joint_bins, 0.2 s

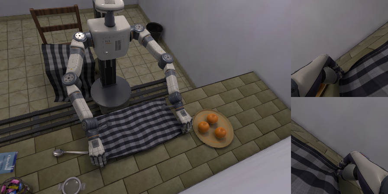R joints 80 25 -74 36 45 -18 32, 900 -309 22, 59 0 -81, 81 -1 59, 0, tips 13 44 124, 22 53 126, 4 57 125, -12 45 120, -28 50 109. L joints 82 19 -81 39 31 -23 53, 902 219 22, 59 0 -81, -81 0 -59, 0, tips 13 -45 124, 21 -50 126, 4 -52 126, -12 -47 122, -27 -49 109. Torso joints 537. Camera 1170 -318 1044, -48 33 -82, 40 91 13

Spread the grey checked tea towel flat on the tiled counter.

128 128 128 128 128 128 128 1 127 127 129 128 128 128 128 128 128 128 128 128 128 128 128 128 128 128 128 128 128 128 0 127 129 129 128 127 128 128 128 128 128 128 128 128 127 129 128
